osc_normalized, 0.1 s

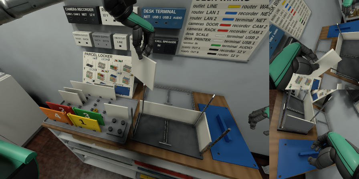R 448 -399 192, 0 0 -100, 50 87 0, 25, tips 15 27 124, 21 67 126, 4 67 125, -12 67 122, -27 70 109. L 469 97 439, 0 -1 -100, -68 73 -1, 1, tips 16 -39 125, 22 -56 126, 5 -55 125, -12 -53 121, -28 -51 109. Base. Head 15 40. Camera 97 23 614, 72 20 -67, 27 -96 -1

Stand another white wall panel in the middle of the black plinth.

[0.000, 0.000, 0.000, 0.000, 0.000, 0.000, 0.49, 0.000, 0.000, 0.000, 0.000, 0.000, 0.000, 0.000, 0.000, 0.000, 0.000, 0.000, 0.000, 0.000, 0.000, 0.000, -0.013, -0.080, 0.002, -0.002, -0.002, -0.107, 1.00, 0.000, 0.000, 0.000, 0.000, 0.000, 0.000, 0.000, 0.000, 0.000, 0.000, 0.000, 0.000, 0.000, 0.000, 0.000, 0.000, 0.000, 0.000, 0.000, 0.000]
